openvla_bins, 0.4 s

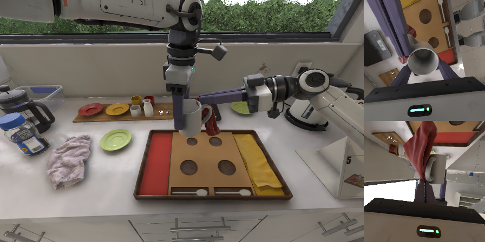R 66 -66 432, -94 8 32, -21 59 -78, 3. L 0 -14 445, 0 76 65, -21 63 -75, 78. Base. Head -3 39. Camera 465, 0 -78 -63

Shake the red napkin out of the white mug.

126 134 121 128 128 128 0 128 128 128 128 128 128 134 128 128 128 128 128
